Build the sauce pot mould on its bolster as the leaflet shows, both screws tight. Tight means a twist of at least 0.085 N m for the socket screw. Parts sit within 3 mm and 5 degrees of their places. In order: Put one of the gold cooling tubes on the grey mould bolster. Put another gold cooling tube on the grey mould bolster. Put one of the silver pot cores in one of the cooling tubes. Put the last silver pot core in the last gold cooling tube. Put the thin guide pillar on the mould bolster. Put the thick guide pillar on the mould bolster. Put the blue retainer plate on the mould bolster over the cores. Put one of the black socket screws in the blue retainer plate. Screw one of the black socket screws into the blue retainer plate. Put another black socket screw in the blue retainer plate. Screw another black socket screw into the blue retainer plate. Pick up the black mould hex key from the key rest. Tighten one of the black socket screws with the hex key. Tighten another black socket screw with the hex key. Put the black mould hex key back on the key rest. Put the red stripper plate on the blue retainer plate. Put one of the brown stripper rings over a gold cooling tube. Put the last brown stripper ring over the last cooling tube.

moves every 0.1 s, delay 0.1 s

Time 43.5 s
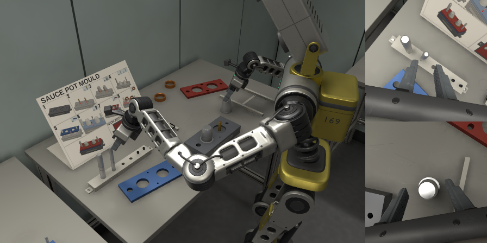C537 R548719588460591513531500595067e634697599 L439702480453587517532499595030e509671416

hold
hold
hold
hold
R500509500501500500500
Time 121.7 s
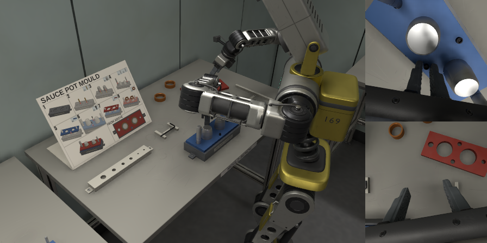C537 R533695598460588525554500584060e616658620 L523725536499600500500500400015e506645470

L500500500500440500500
L500500500500440500500
L500500500501440500500
L499500500501440500500
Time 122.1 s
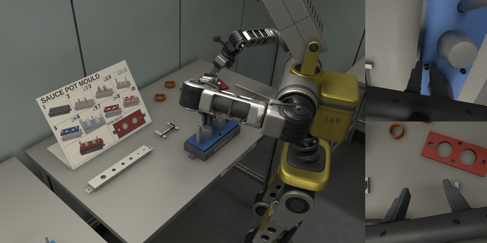C537 R533695598460588525554500584060e616657620 L523725536500600500577500437015e506644471

L500500499500440500500
L500500499500440500500
L500500500500440500500
L500500500500440500500e502493503
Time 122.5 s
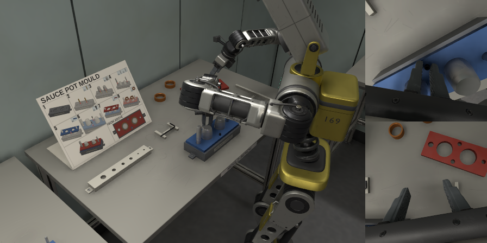C537 R533695598460588525554500584060e616657620 L523725536500600500598500521015e506643471

L501500500500441500500
L501500501500441500500
L500500500501440499500
L500500500501440500500
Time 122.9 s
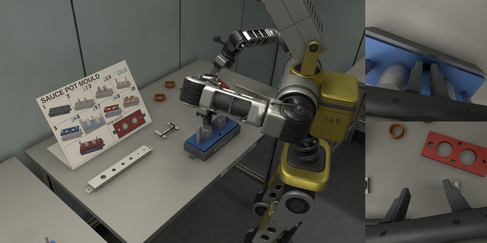C537 R533695598460588525554500584060e616658620 L523725536500600500546500589015e507641472

L500500500500440500500
L501500500500440499500
L500500500500444499486
L499500500500465500500
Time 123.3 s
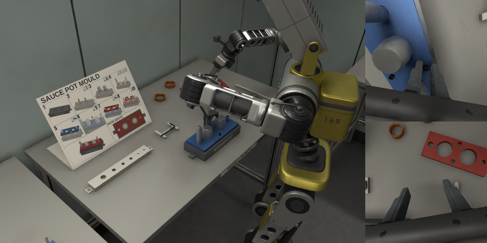C537 R533695598460588525554500584060e616658620 L524725536500600501459499591015e507639472

hold
L500500500500498500500
L500500500500504500500
L500500500500525500500
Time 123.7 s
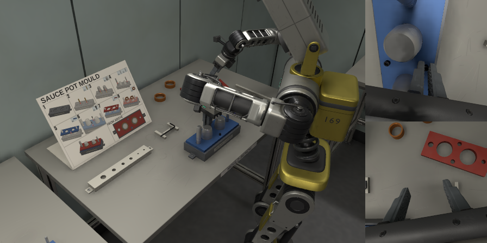C537 R533695598460588525554500584060e616658620 L524725536500600501433499574009e508639472

L500500500500547500500
L500500500500557500500
L500500500500559501500e500502501
L500500500500560501500
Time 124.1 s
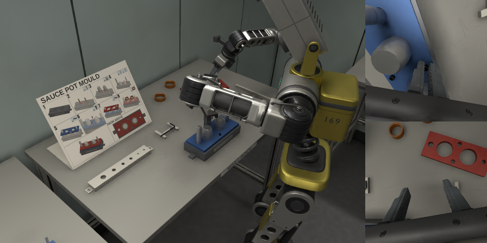C537 R533695598460588525554500584060e616658620 L523725536500600501484499599009e507641472

L500500499500560501500
L500500499499560500500
L500500499499560500500
L499500499500560500500
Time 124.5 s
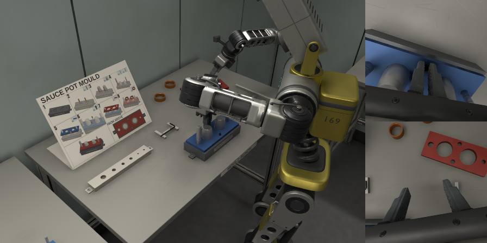C537 R533695598460588525554500584060e616658620 L524725536500600501567500574009e507642471

L499500499500560501500
L499500499500560501500
L499500499499560501500
L499500498499559501500e500500500
